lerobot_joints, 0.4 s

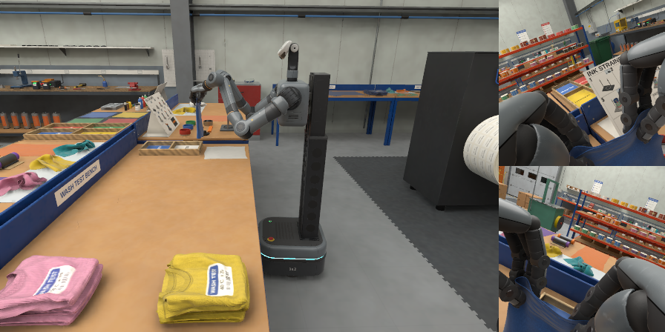R joints 40 23 -7 115 35 -89 33, 632 -115 322, 20 39 -90, 95 15 27, 0, tips 16 39 124, 24 53 126, 6 53 126, -13 47 121. L joints 49 13 -25 108 22 -86 47, 629 -35 323, 20 -38 -90, -95 15 -28, 0, tips 17 -42 122, 24 -57 124, 6 -57 124, -13 -52 121. Torso joints 650. Base. Camera 222 1882 606, 4 -94 -35, -100 -4 1
{"right_j1.pos": 40.3, "right_j2.pos": 22.6, "right_j3.pos": -7.1, "right_j4.pos": 114.7, "right_j5.pos": 35.2, "right_j6.pos": -88.7, "right_j7.pos": 32.9, "right_grip.pos": 0, "right_thumb_x.pos": 16.0, "right_thumb_y.pos": 38.6, "right_thumb_z.pos": 124.5, "right_index_x.pos": 24.0, "right_index_y.pos": 52.7, "right_index_z.pos": 125.6, "right_middle_x.pos": 5.6, "right_middle_y.pos": 52.8, "right_middle_z.pos": 125.7, "right_ring_x.pos": -12.6, "right_ring_y.pos": 47.2, "right_ring_z.pos": 121.2, "left_j1.pos": 49.4, "left_j2.pos": 12.9, "left_j3.pos": -24.5, "left_j4.pos": 107.5, "left_j5.pos": 21.6, "left_j6.pos": -85.8, "left_j7.pos": 46.7, "left_grip.pos": 0, "left_thumb_x.pos": 17.4, "left_thumb_y.pos": -41.8, "left_thumb_z.pos": 121.6, "left_index_x.pos": 24.5, "left_index_y.pos": -57.5, "left_index_z.pos": 124.0, "left_middle_x.pos": 5.6, "left_middle_y.pos": -56.9, "left_middle_z.pos": 123.9, "left_ring_x.pos": -13.0, "left_ring_y.pos": -52.1, "left_ring_z.pos": 120.6, "t1.pos": 649.6, "forward.pos": 0.0, "left.pos": 0.0, "turn_left.pos": 0.0}

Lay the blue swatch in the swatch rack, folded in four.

{"right_j1.pos": 40.3, "right_j2.pos": 22.6, "right_j3.pos": -7.0, "right_j4.pos": 114.6, "right_j5.pos": 35.2, "right_j6.pos": -88.7, "right_j7.pos": 32.8, "right_grip.pos": 0, "right_thumb_x.pos": 22.3, "right_thumb_y.pos": 76.0, "right_thumb_z.pos": 106.0, "right_index_x.pos": 22.0, "right_index_y.pos": 29.0, "right_index_z.pos": 114.5, "right_middle_x.pos": 5.6, "right_middle_y.pos": 39.7, "right_middle_z.pos": 118.6, "right_ring_x.pos": -13.1, "right_ring_y.pos": 47.8, "right_ring_z.pos": 121.2, "left_j1.pos": 49.4, "left_j2.pos": 12.9, "left_j3.pos": -24.4, "left_j4.pos": 107.5, "left_j5.pos": 21.7, "left_j6.pos": -85.9, "left_j7.pos": 46.6, "left_grip.pos": 0, "left_thumb_x.pos": 21.1, "left_thumb_y.pos": -67.4, "left_thumb_z.pos": 108.4, "left_index_x.pos": 23.5, "left_index_y.pos": -40.6, "left_index_z.pos": 116.7, "left_middle_x.pos": 5.6, "left_middle_y.pos": -48.7, "left_middle_z.pos": 120.0, "left_ring_x.pos": -13.2, "left_ring_y.pos": -52.8, "left_ring_z.pos": 120.7, "t1.pos": 649.6, "forward.pos": 19.6, "left.pos": 0.1, "turn_left.pos": 0.7}
